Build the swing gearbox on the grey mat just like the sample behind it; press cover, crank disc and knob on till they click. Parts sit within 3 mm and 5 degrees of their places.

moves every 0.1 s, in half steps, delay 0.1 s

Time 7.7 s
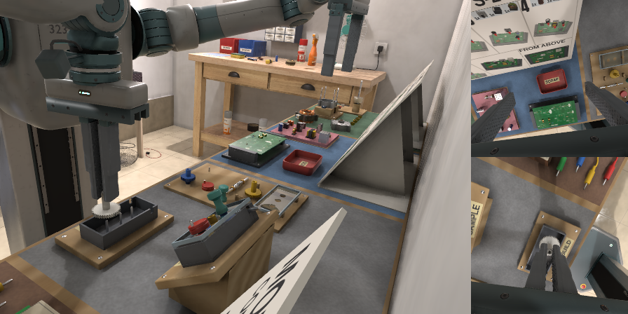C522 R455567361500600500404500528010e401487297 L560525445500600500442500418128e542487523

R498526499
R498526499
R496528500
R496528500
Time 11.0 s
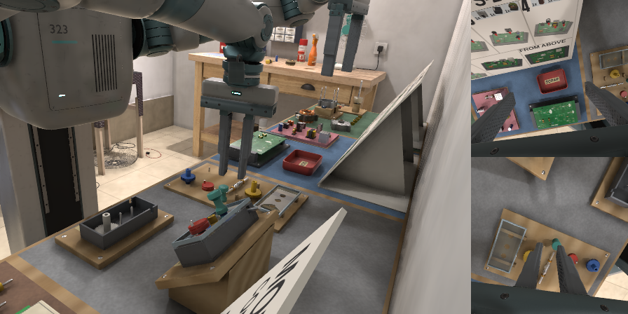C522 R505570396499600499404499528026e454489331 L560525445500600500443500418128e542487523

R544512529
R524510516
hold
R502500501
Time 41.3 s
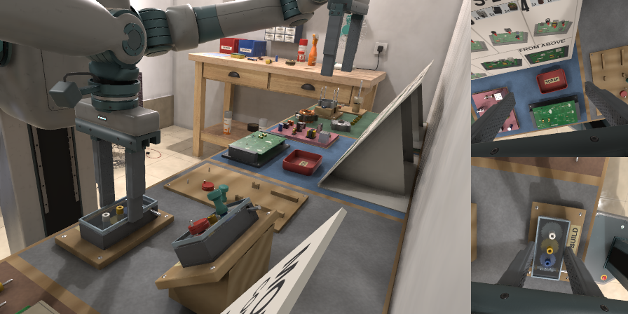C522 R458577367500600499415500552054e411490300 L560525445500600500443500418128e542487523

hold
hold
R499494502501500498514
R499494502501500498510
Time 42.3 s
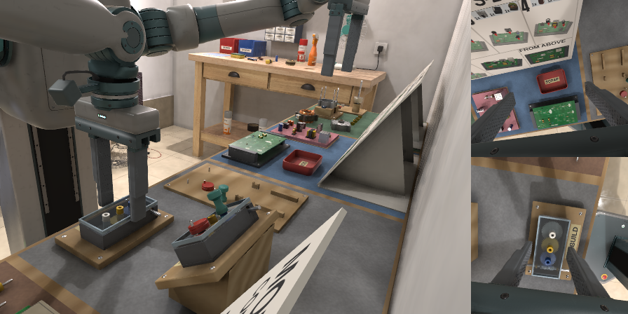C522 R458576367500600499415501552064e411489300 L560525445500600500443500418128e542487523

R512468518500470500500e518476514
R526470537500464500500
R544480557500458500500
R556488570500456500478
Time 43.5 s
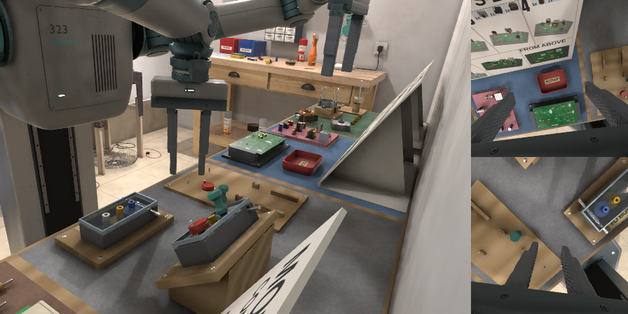C522 R483571397500600499401499486042e446485323 L560525445500600500443500418128e542487523

R537518547501462498500
R524522531501468498500
R511518515501478498500
hold
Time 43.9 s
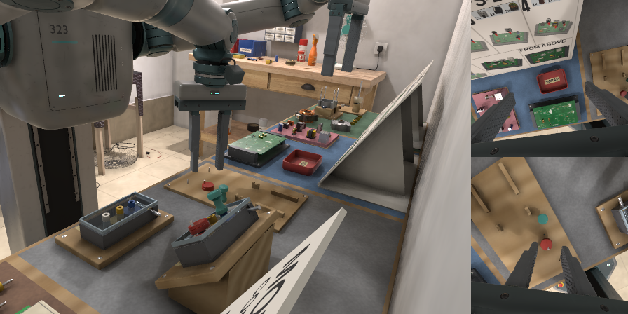C522 R490574406500600499407500462042e455489332 L560525445500600500443500418128e542487523

hold
hold
R497514501
R497528501
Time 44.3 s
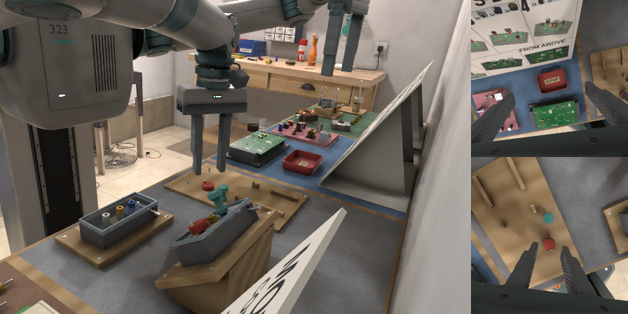C522 R491575407500600500409500458042e455490332 L560525445500600500442500418128e542487523

R496538500
R496538500502500501500
R496532500
R496524500
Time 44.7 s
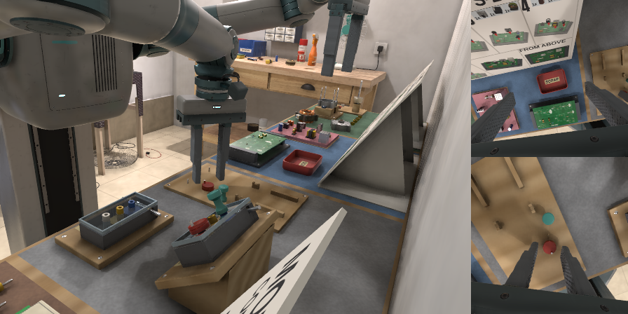C522 R491581407500600500409500458042e456494332 L560525445500600500443500418128e542487523

R497514501
hold
hold
R498498499500500500472
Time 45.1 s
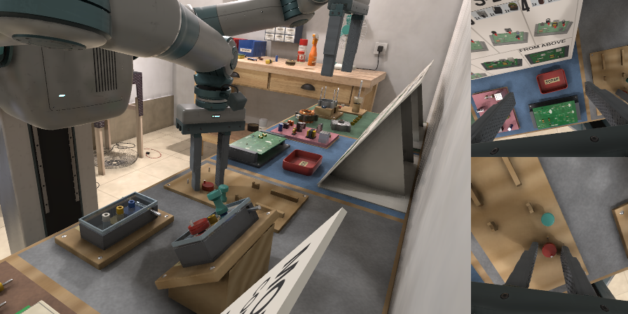C522 R491584407500600500409500458042e457497332 L560525445500600500443500418128e542487523

hold
hold
hold
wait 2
R496482498
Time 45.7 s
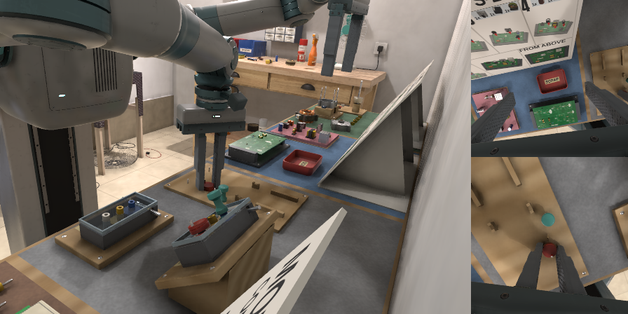C522 R491584407500600500409500458025e457497332 L560525445500600500443500418128e542487523

R496464498500496500500
R493442495499476502500
R486430488498450506500
R465438460496434509500e471468475
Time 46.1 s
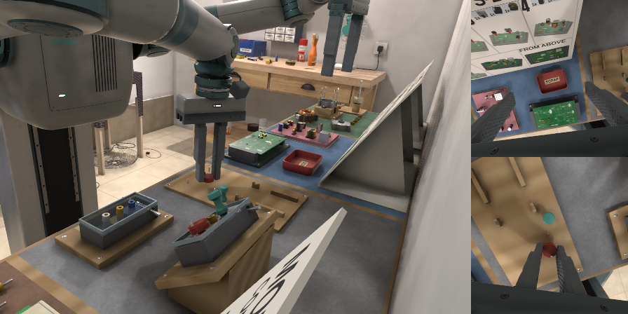C522 R490577407499600500413499450025e456494332 L560525445500600500443500418128e542487523

R444456432498426510500e449480449
R428478412500426511500
R421490403501426513500
R420498400501426513500
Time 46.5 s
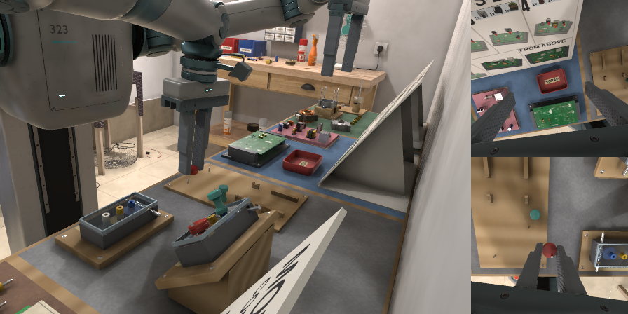C522 R481570395494600498443495418025e448489324 L560525445500600500442500418128e542487523

R422500399501426513500e417518427
R420500398503426514500e414516435
R422498401503426514500
R425500409505426515500
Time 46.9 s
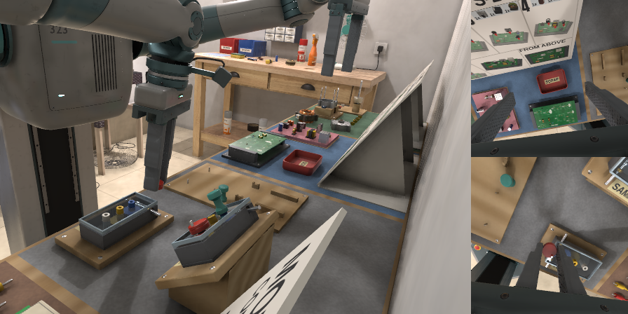C522 R468570377488599495486494401025e433492311 L560525445500600500443500418128e542487523

R434500419505426515500
R447504435505434513500
R459506451505444513500e458516476
R475506470503464508500
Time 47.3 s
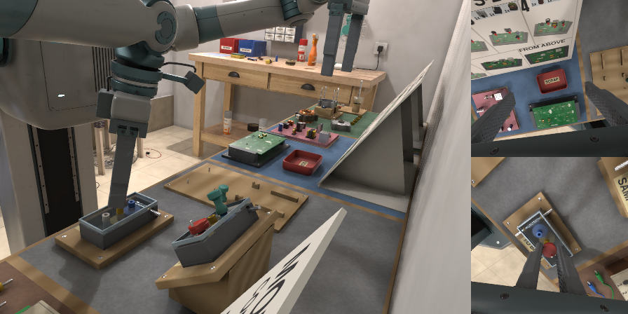C522 R457571363483598493529498404025e418496302 L560525445500600500442500418128e542487523

hold
hold
hold
hold
hold
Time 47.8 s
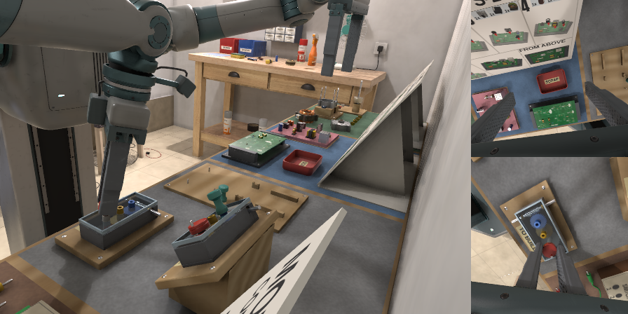C522 R455571361481598492540500408025e415497300 L560525445500600500443500418128e542487523

R497504501
R497510501
R497512501
R498510499
R496504498
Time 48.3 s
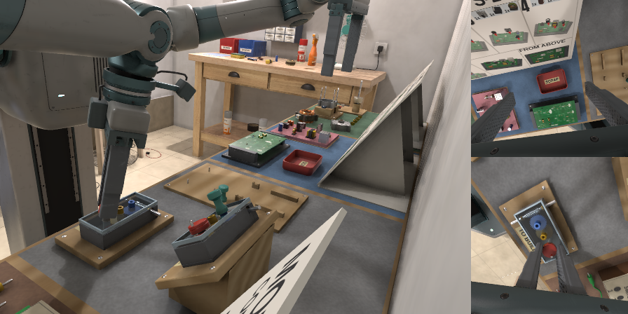C522 R455573361481598492540500408025e416498300 L560525445500600500442500418128e542487523

R494502498
R495500496
R495500496
R493500497
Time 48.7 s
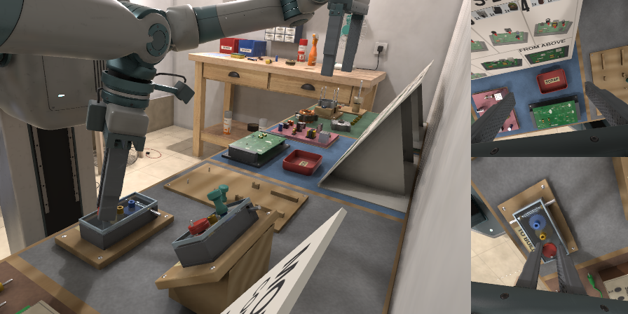C522 R454574360481598492540500408025e415499300 L560525445500600500442500418128e542487523

R492500499502498496500
R494502500505498487500
R496502500510500480500
R497502501512500475500
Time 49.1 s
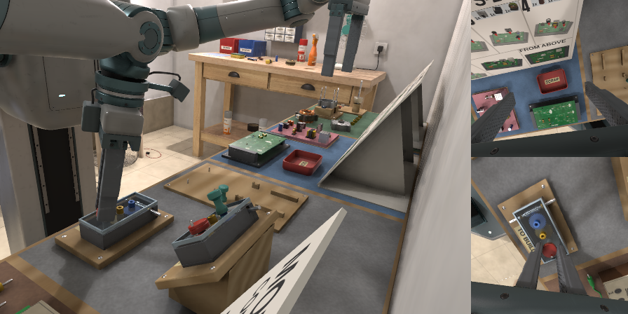C522 R454574360486599493541500409025e413499299 L560525445500600500443500418128e542487523

R499502502512500475500
R499502502508500481500
hold
hold
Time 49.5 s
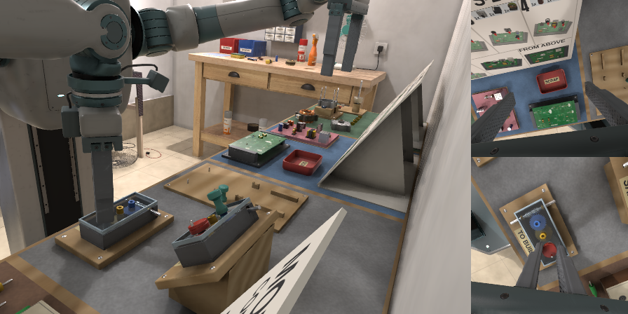C522 R454575360499600500541500409025e402502295 L560524445500600500443500418128e542487523

hold
R500498500
hold
R498504499
R497508501
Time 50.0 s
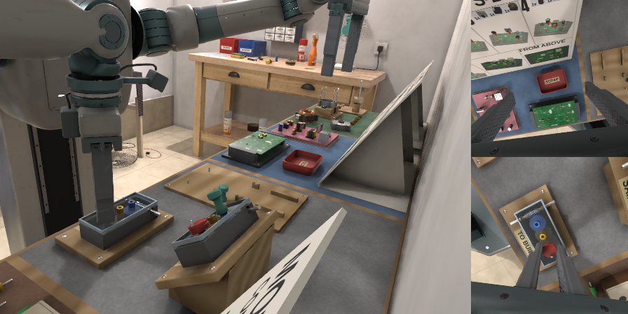C522 R454575360499600500541500409025e402502295 L560525445500600500443500418128e542487523

R497512501
R497512501
R497514501
R497512501502500501500
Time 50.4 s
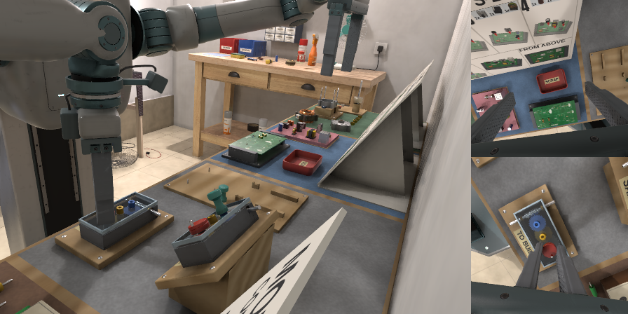C522 R454575360500600499541500409025e402503295 L560524445500600500442500418128e542487523

R497506501
R497500501
Re498492499
hold
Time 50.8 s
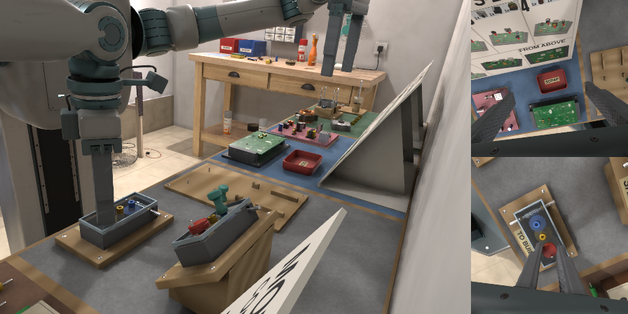C522 R454575360500600500541500409025e402503294 L560525445500600500442500418128e542487523

hold
hold
hold
R497494501
R497488501
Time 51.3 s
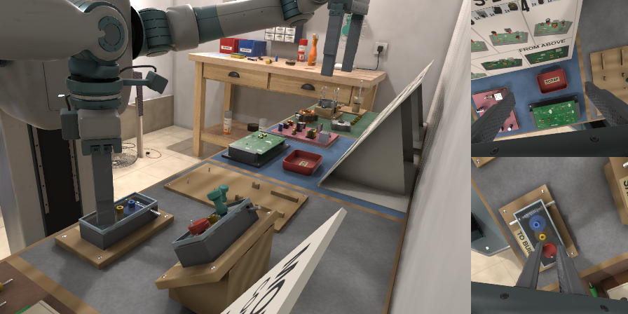C522 R454575360500600500541500409025e401502295 L560525445500600500443500418128e542487523

R497488501
hold
R497496501
hold
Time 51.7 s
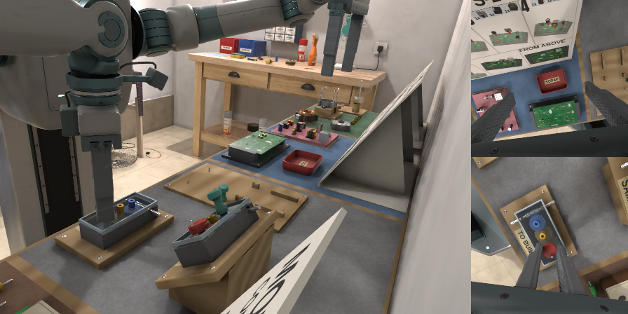C522 R454574360499600500541500409025e401501295 L560525445500600500443500418128e542487523

hold
R497502501
R497506501500500500514
R497508501500500500508
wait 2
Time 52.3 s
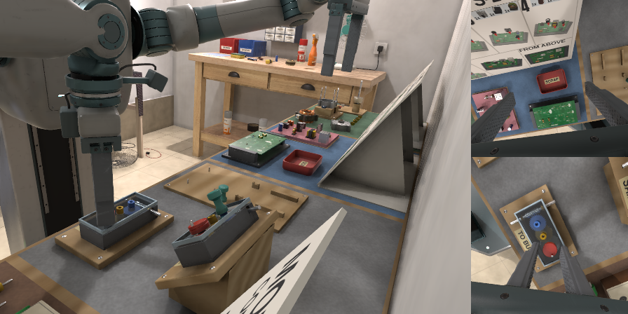C522 R454575360499600500541500409033e401502295 L560525445500600500443500418128e542487523

hold
hold
R498480499
R503466503
R525460519
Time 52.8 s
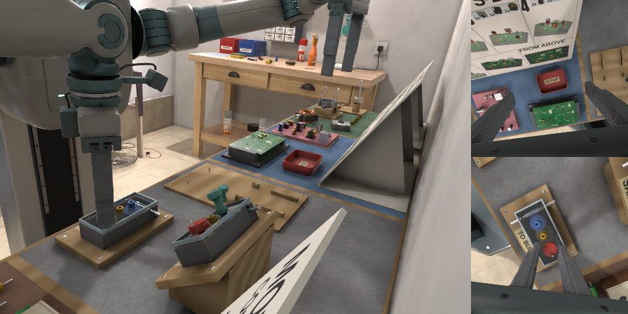C522 R454573360499600500541500409033e401501295 L560525445500600500443500418128e542487523

R549468539
R576480561
R596490576500500500504e623488553
R604496584e630492564
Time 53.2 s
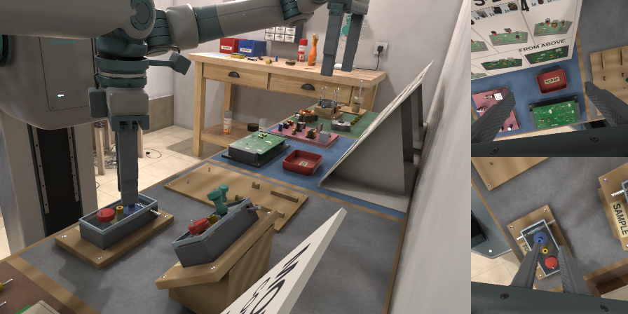C522 R464568368499600500541500409033e411498298 L560525445500600500443500418128e542487523

R606498584e623492570
R606498584e618500576
R604500584e608500579
R596504578502500496500
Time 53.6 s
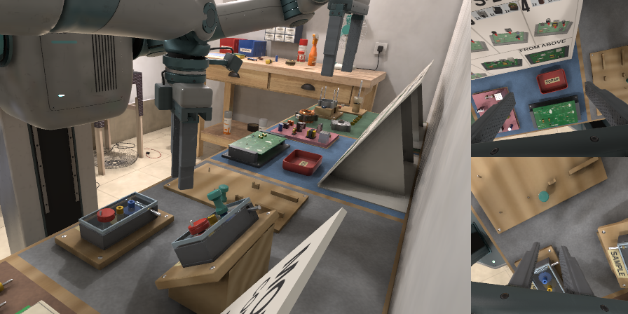C522 R483568382498600500540500409037e434496311 L560525445500600500443500418128e542487523

R582508568
R561518551
R542524534
R521520517
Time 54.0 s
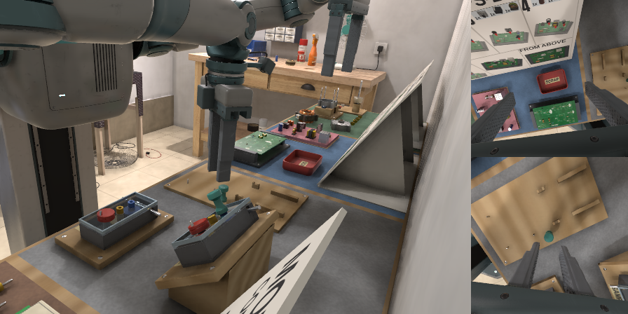C522 R497571394499600500540501409037e449497323 L560525445500600500443500418128e542487523

hold
hold
hold
R498516499
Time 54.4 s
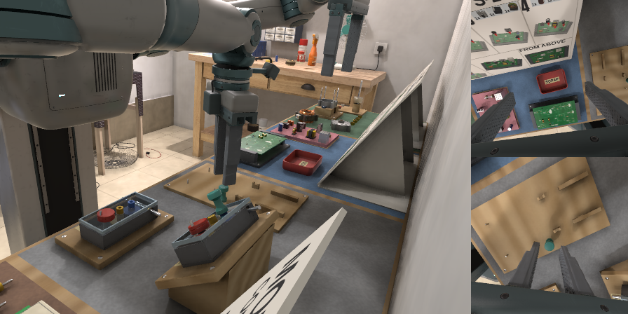C522 R499573395500600500540500409037e451499325 L560525445500600500442500418128e542487523

R497534501
R497540501
R497532501
R498518499
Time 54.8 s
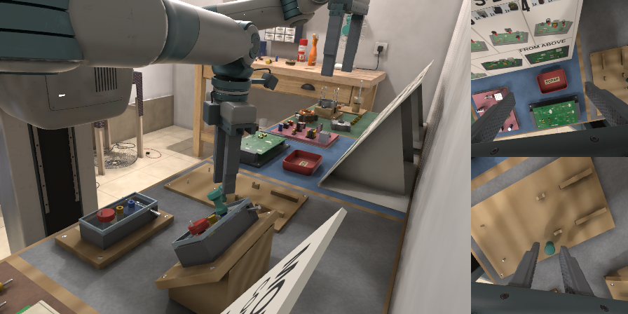C522 R499578396500600500540501409037e452502325 L560525445500600500443500418128e542487523

hold
hold
R498498499498502499472
hold
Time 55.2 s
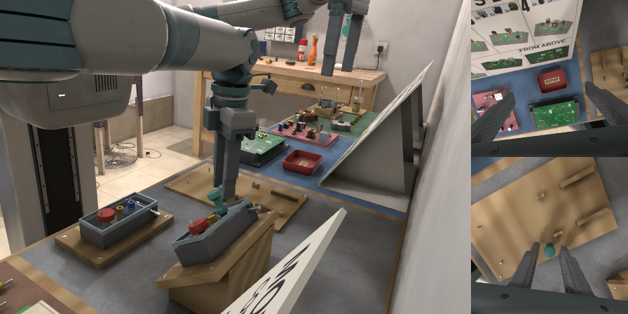C522 R499580396500600500540500408037e452504325 L560525445500600500443500418128e542487523

hold
hold
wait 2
R496482500499500502500
R492462499498500506500
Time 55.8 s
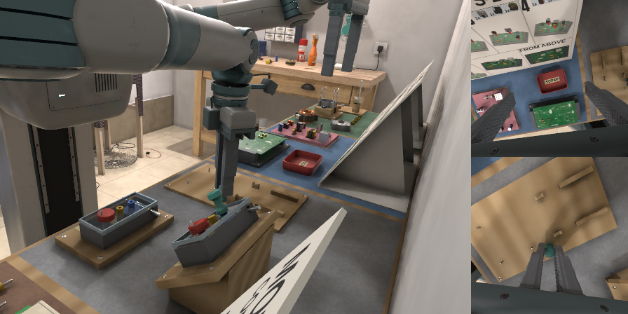C522 R500580396500600500540500408018e452503326 L560525445500600500443500418128e542487523

R481438492496500509500
R466428482495500511500
R436438461495500511500e466456473
R409460441495498511500e444468451
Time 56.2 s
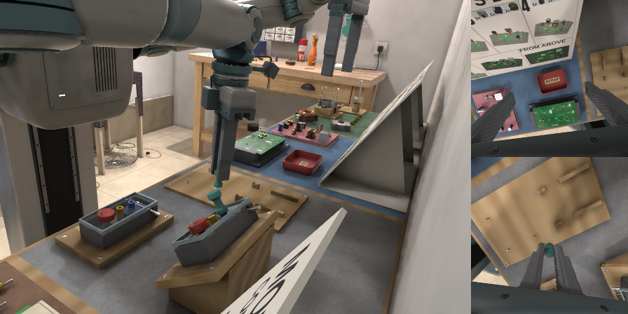C522 R496570394495600497540500408018e452498326 L560525445500600500443500418128e542487523

R391480429495498511500e430482439
R383492426495500513500e424490437
R388498430494500515500
R398500437495500513500
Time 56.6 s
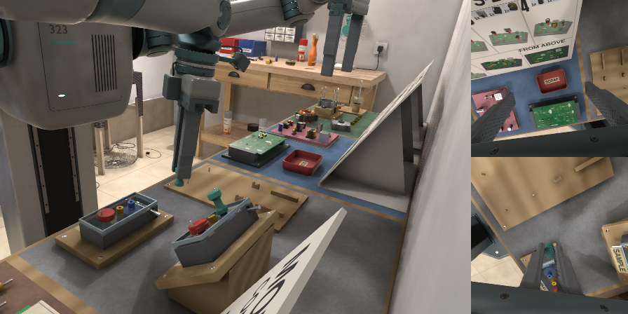C522 R477566381489599495540499408018e440493316 L560525445500600500442500418128e542487523

R417504449495500513500
R438508462495500511500
R463506479
R482502491
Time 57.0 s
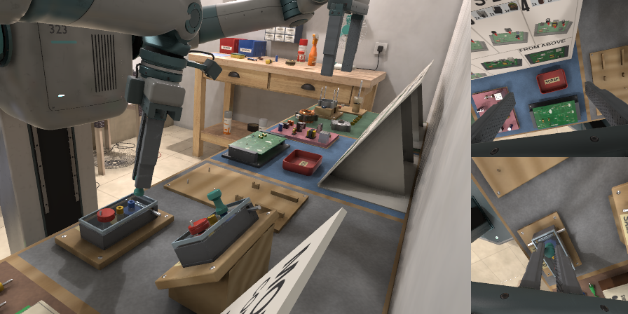C522 R464567373482598492540500408018e430493308 L560525445500600500443500418128e542487523

hold
hold
hold
R496506498
R496514498
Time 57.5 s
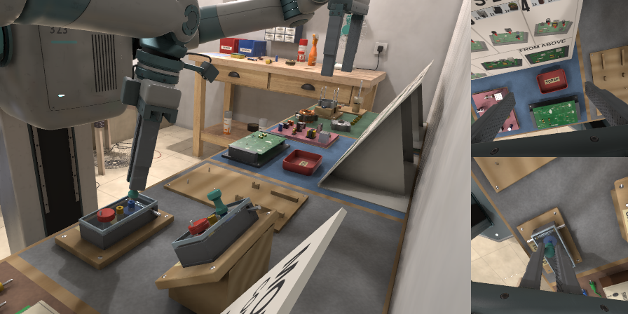C522 R463567372481598491540500409018e429494308 L560525445500600500443500418128e542487523

R496516498
R496510498
R496506498
R494502498
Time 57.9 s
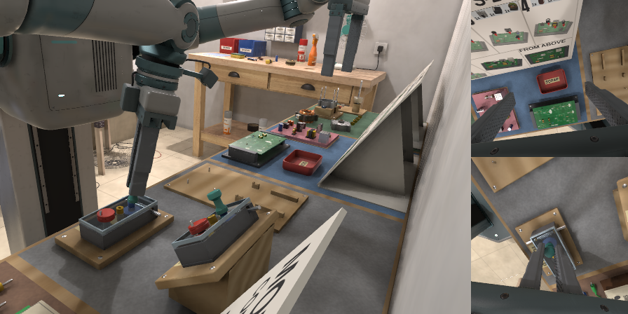C522 R463570372481598491540500408018e429495307 L560525445500600500442500418128e542487523

R493502497
R491502494
R491502496503500499500
R491500496504500495500
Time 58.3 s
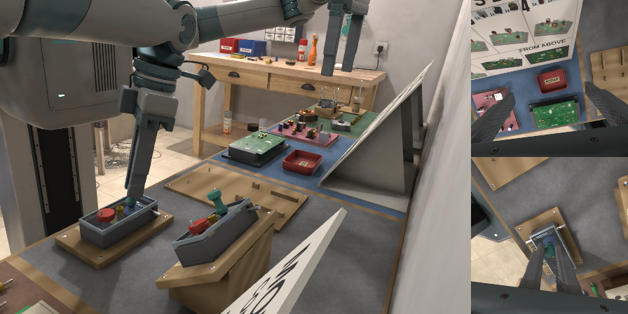C522 R462570372481598492540500409018e428496307 L560525445500600500442500418128e542487523

R492500499505500487500
R494500500508500480500e458506476
R496500500511500474500
R496500498512500475500
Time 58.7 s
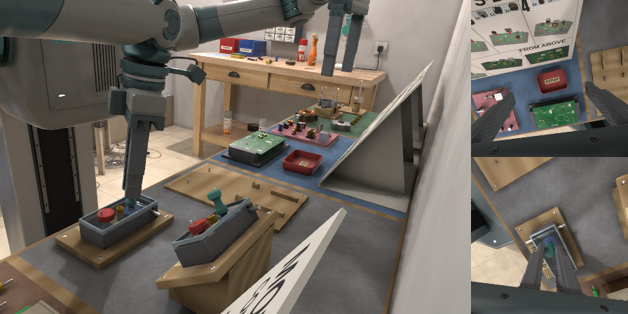C522 R461570371490599495540500409018e423497304 L560525445500600500443500418128e542487523

R498500499509500482500
hold
R499500502
hold
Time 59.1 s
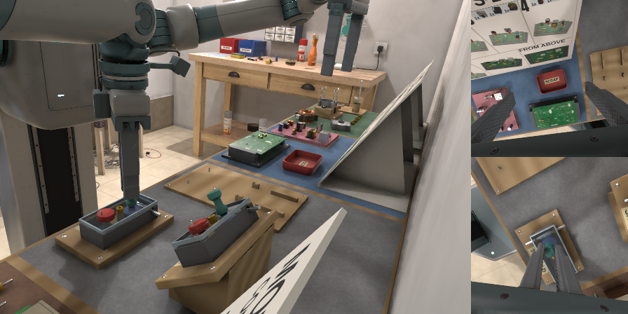C522 R461570371500600500540500409018e416498300 L560525445500600500443500418128e542487523

hold
R497506501
R497512501
R497516501
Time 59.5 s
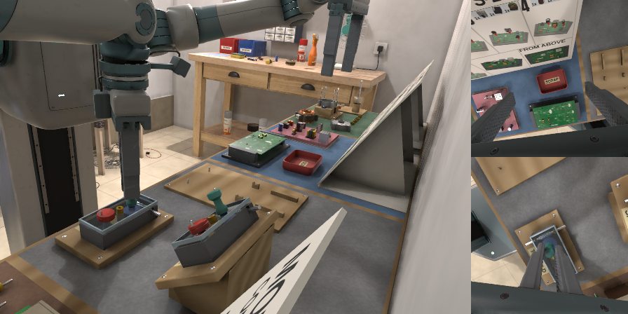C522 R461571371500600500540500409018e416499300 L560525445500600500443500418128e542487523

R497520501
hold
hold
R496508498
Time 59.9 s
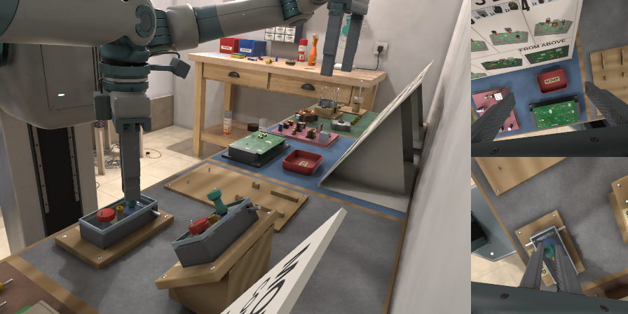C522 R461571372500600500540500409019e416499300 L560525445500600500443500418128e542487523

R496500498
hold
R497498501
hold
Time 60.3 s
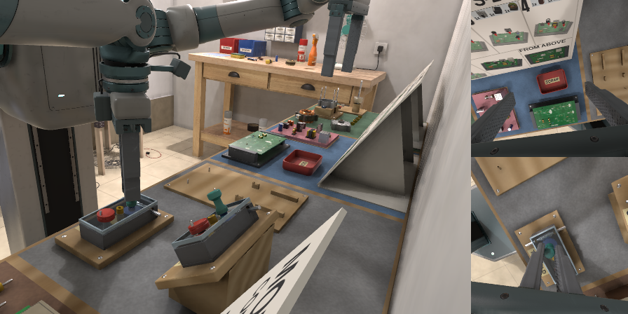C522 R461571371500600501540501409018e416500300 L560525445500600500443500418128e542487523

hold
hold
R498494499
R496492498
hold
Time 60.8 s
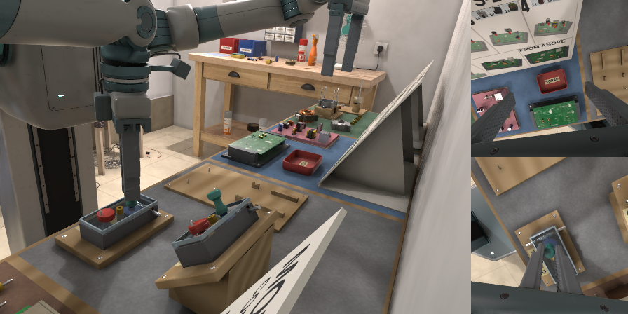C522 R461571371500600500540500409018e416499300 L560525445500600500443500418128e542487523

R497496501
hold
hold
hold
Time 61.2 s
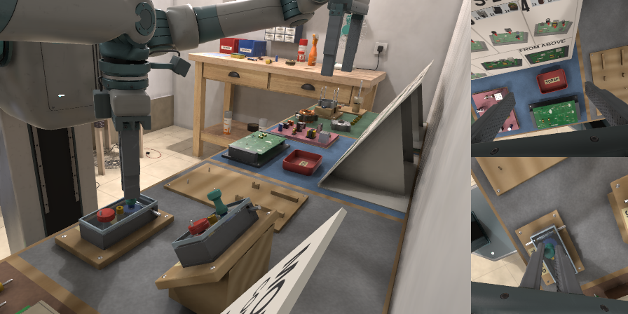C522 R461570371500600500540500409018e416499300 L560525445500600500443500418128e542487523

R498504499
R498508499500500500514
R496506498500500500512
hold
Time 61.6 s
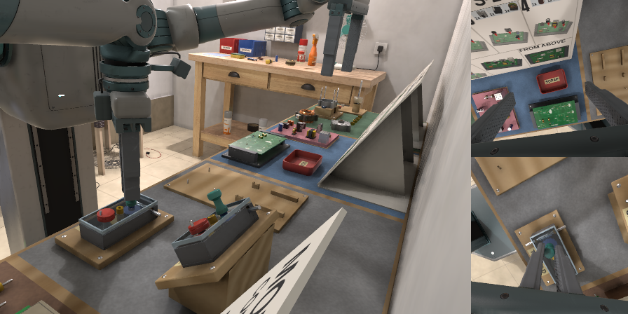C522 R461571371499600500540501409031e416499300 L560525445500600500443500418128e542487523

R497500501
hold
hold
R498498499
R498496499e496490498
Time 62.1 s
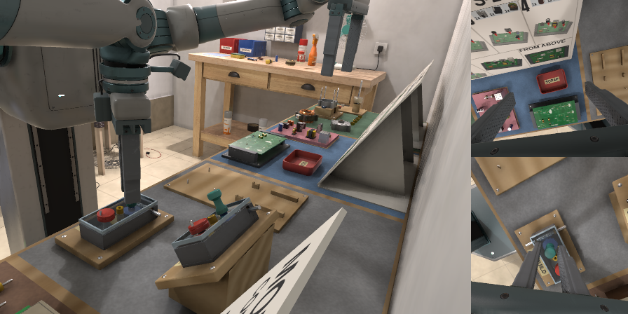C522 R461572371500600500540500409030e416500300 L560525445500600500443500418128e542487523

R498480499e496482500
R497462501501500498540
R492438503
R489418506
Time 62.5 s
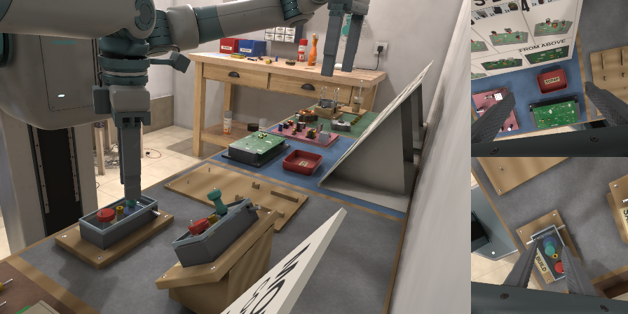C522 R461568371500600501540500409060e415497300 L560525445500600500443500418128e542487523

R478406512
R469404518e486430514
R466416519e486436514
R472436517e491456511
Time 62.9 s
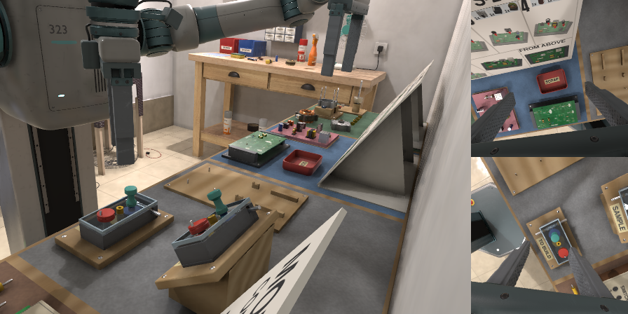C522 R457552374501600500540500409070e413487301 L560525445500600500443500418128e542487523

R480464511e497478507
R491484505e499494502
hold
hold
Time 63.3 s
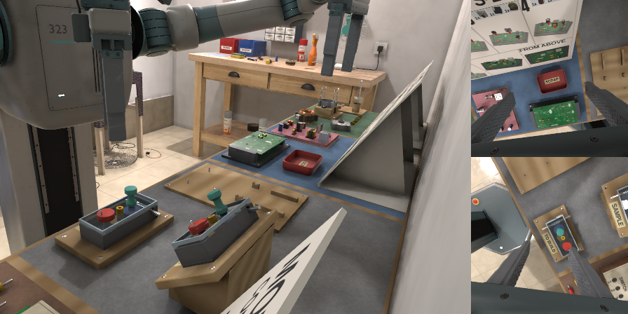C522 R455545375500600501540500409070e411481302 L560525445500600500443500418128e542487523

hold
hold
hold
hold
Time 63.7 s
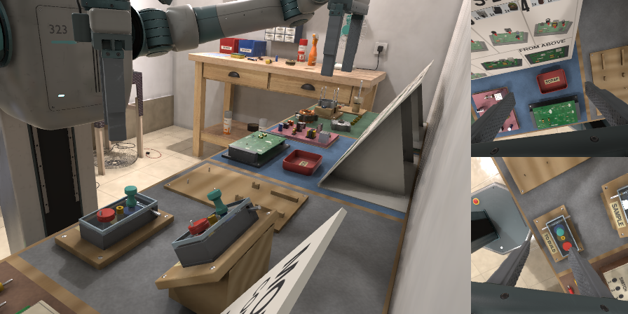C522 R455545375500600501540501409070e411481302 L560525445500600500442500418128e542487523

hold
hold
hold
hold
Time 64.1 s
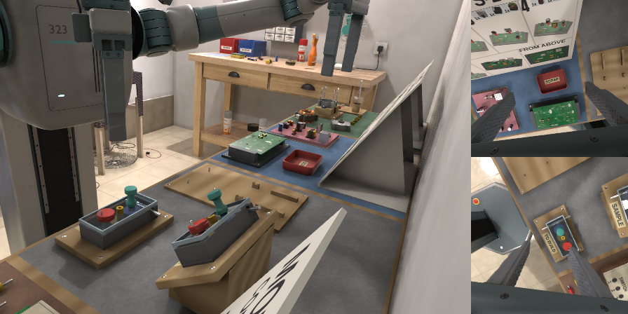C522 R455545375500600501540501409070e411481302 L560525445500600500442500418128e542487523

done
